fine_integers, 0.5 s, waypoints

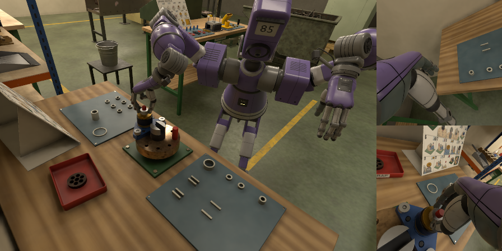R 511 -332 150, 0 0 -100, 13 -99 0, 24, tips 15 27 124, 24 66 125, 6 66 125, -10 42 56. L 487 241 257, 0 0 -100, -100 0 0, 96, tips 15 12 123, 21 -106 124, 4 -106 125, -13 -107 122. Base. Camera 1113 24 604, -77 -23 -60, -34 94 8
51134,-33170,14990,-31314,-2046,-72,2417,1521,2688,12431,2397,6598,12526,615,6613,12525,-978,4227,5621,48673,24067,25667,-22220,22191,-5,9600,1504,1199,12308,2111,-10566,12423,399,-10620,12530,-1255,-10691,12154,0,0,0

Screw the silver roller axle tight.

51154,-33177,15089,-31252,2958,-75,3038,1524,2329,12452,2374,6947,12557,621,6985,12559,-977,4269,5575,48673,24035,25648,-22232,22201,-20,9600,1503,1198,12309,2112,-10566,12424,399,-10620,12530,-1256,-10691,12154,43,5,1
